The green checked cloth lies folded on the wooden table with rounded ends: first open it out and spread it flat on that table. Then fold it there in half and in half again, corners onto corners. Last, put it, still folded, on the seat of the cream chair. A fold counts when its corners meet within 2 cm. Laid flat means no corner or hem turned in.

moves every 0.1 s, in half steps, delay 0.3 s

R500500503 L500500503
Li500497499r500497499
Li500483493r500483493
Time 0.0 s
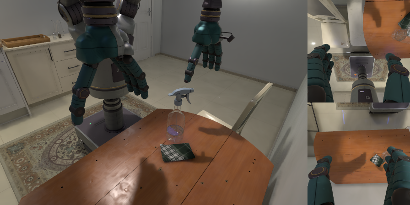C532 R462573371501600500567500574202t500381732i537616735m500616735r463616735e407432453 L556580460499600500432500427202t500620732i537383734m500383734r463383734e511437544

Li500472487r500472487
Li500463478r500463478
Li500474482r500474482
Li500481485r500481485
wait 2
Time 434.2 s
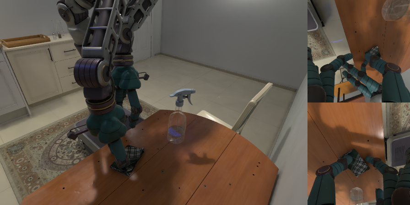C532 R462631365509599505449501586049t500461732i537664706m500538735r463664707e461478450 L468616404505596473560476424045t500538732i537336707m500465734r463336706e508473509

Rt500498501
Rt500495501m500502500
R500502500t500488501m500508500
R501502499t500487500
R503504497t500488500
Rt500491500
R501502499
R501502499t500497500
R501502499t500499500
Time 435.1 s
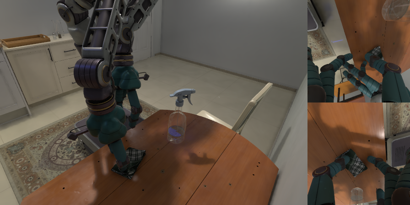C532 R463631364509599505449501586069t500448732i537664706m500545735r463664707e461479450 L468616403505596473560476424045t500538732i537336707m500465734r463336706e508473509

R501502499t500501500
Rt500501500
Rt500502500
R500496503t500502501
R500492503t500503501
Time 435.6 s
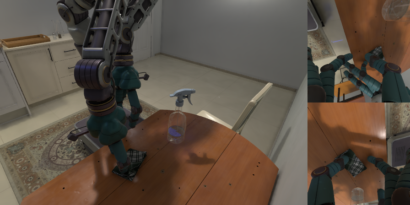C532 R463631363509599505449501586070t500448732i537664706m500545735r463664707e461479449 L468616404505596473560476424045t500538732i537336707m500465734r463336706e508473509

R500482503
R500474503t500502500
R500464503
R500462503
R501466501
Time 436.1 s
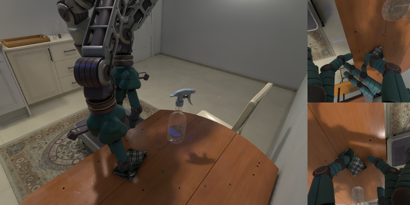C532 R463628363509599505449501586067t500450732i537664706m500546735r463664707e461478450 L468616403505596473560476423045t500538732i537336707m500465734r463336706e508473509

R500478503
R500490503
hold
hold
hold
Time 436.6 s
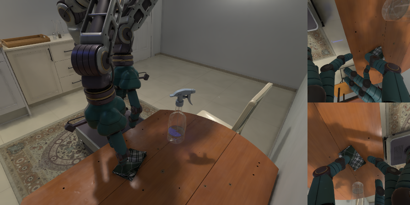C532 R463621363509599505449501586066t500451732i537664706m500546735r463664707e460473452 L468616403505596473560476424045t500538732i537336707m500465734r463336706e508473509

Rt500507500m500494500 L497502514496502499500t500495500m500505500
Rt500512500m500489500 L493504530492502494500
Rt500513500m500488500 L489508547487500490500t500495500m500505500
Rt500513500m500488500 L487508555486500486500t500499500m500501500
Rt500513500m500488500 L486510561486500486500t500496499i500502502m500505499r500502502
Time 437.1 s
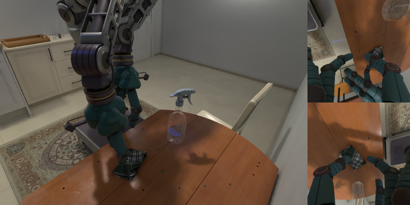C532 R463621363509599505449500586051t500458732i537664706m500538735r463664707e460474452 L468617407507595470559472424037t500534732i537336707m500469734r463336706e507471510

R499500501499502501500t500504499i500499501m500495499r500499501 L488510562487500487500t500498500i500499500m500502500r500499500
R503502500493516510500t500502500i500500501m500498500r500500499 L488512562487500487500t500497499i500501501m500505499r500501501
R507502496488534517500t500502500m500499500r500499500 L489512561487500487500t500493498i500506505m500511497r500509508
R513504493490552515500t500507498i500496504m500492498r500498501 L488514562487500487500t500499500i500501500m500502500r500501500
R509504486496566510500t500502500i500499500m500498500r500504496 L488514559487500487500t500501501i500494495m500496502r500497498
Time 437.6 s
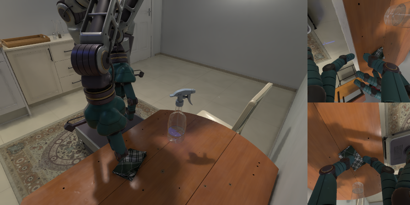C532 R463621363507600504452500588029t500469732i537664707m500527734r463664707e462474453 L466618419517589458555456429030t500531731i537336707m500473734r463336707e498459512

R507506485497574503500t500503499m500497499e511530497 L487512549489500489500i500493494e507522490
R510506485499580501500t500500501i500503497m500501501r500508493e504526493 L490510538493500490500e523532492
R513506487497586500500t500503499i500501500m500496499r500506495e511532497 L497506523497498494500i500495495m500499500e521526496
R520506492497588500500t500506498i500494505m500490497r500500499e521540505
R521508496497586500500t500500501i500500501m500501501r500505495e511526500 L501502501
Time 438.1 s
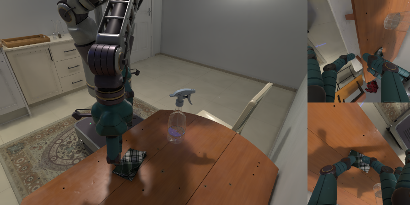C532 R465622359500600499516501599021t500474732i537664706m500523734r463659712e469482457 L463621432526581448549443435029t500530732i537339710m500473735r463336706e499462510

R523506497500584500500t500498501r500504496e506520500 Li500495495
R523506500500578500500e496508493
R524506502500572500500e497508494 Li500494494
R521504505499560499500i500502498e494498494
R517502506500548500500m500501500e496500496
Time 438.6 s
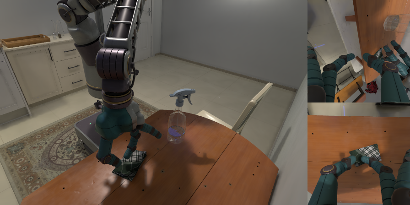C532 R470624357499600500575501566020t500474732i537663708m500523735r463664707e472488458 L463621432526581448550443435029t500530732i537340710m500473735r463336706e500464510

R511510506500528500500e496506493 Li500494494
R506518503
R500526503500500500500
R499522501
R500516503
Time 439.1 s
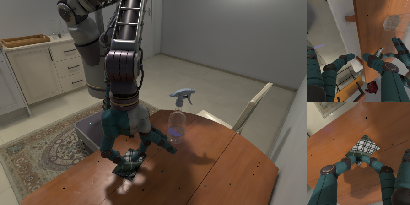C532 R474627358498600500594501535022t500474732i537662709m500524735r463664707e472488457 L463621432526582448550443435029t500530732i537340710m500473735r463336706e500464510

R500512503499500499500
R500508503
hold
hold
hold
